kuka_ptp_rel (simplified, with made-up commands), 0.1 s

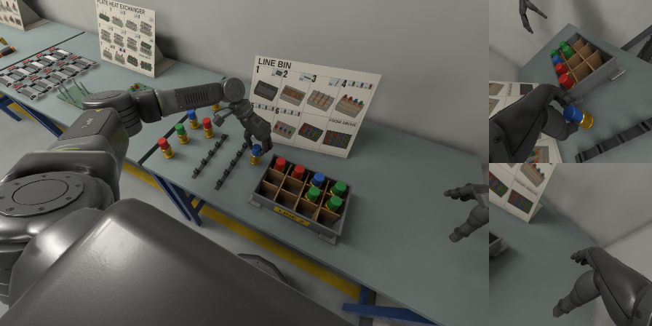R joints 63 79 -72 123 -127 60 -129, 425 -331 1025, 0 0 -100, 100 1 0, 96, tips 15 -12 123, 21 106 124, 4 106 125, -13 107 122, -28 104 102. L joints 61 49 -73 85 105 -64 -66, 455 199 926, 0 1 -100, 0 100 1, 24, tips 15 -29 123, 24 -68 125, 6 -68 124, -10 -41 61, -21 -40 55. Torso joints 395. Base. Head 28 56. Camera 54 33 1475, 49 26 -83, 47 -88 0

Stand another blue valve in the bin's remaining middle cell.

L: PTP_REL {A1 0.17, A2 0.06, A3 0.04, A4 0.20, A5 0.00, A6 -0.12, A7 0.24}
L: GRIP(8.6)
L: SET_ring({ring_x 0.0, ring_y 0.0, ring_z -0.9})
L: SET_little({little_x -0.2, little_y -0.1, little_z -1.5})
